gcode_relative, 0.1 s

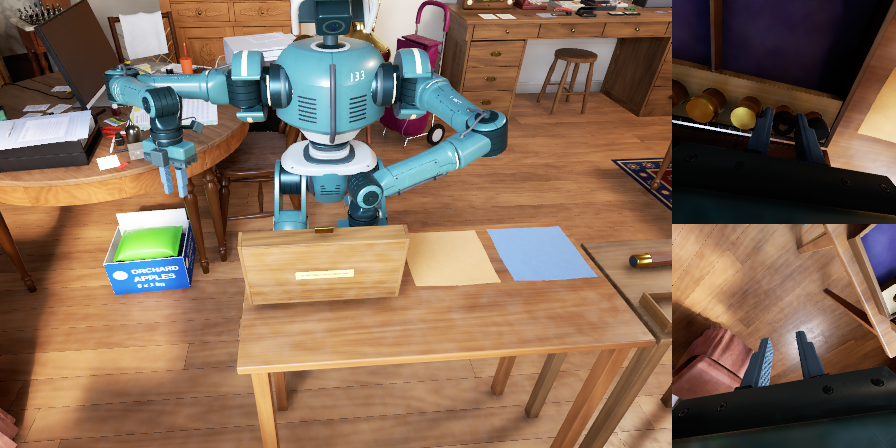R 303 -380 951, 8 -4 -100, 42 91 0, 30. L 441 50 813, 0 0 -100, -2 100 0, 26. Base. Camera 1253 -58 1529, -81 5 -59, 6 100 0

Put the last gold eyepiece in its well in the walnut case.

T1 G91 G1 X2.3 Y11.1 Z-1.9 A0.5 B0.0 C-1.5 S30.2
T2 G91 G1 X0.0 Y0.0 Z0.0 A0.0 B0.0 C0.0 S40.0
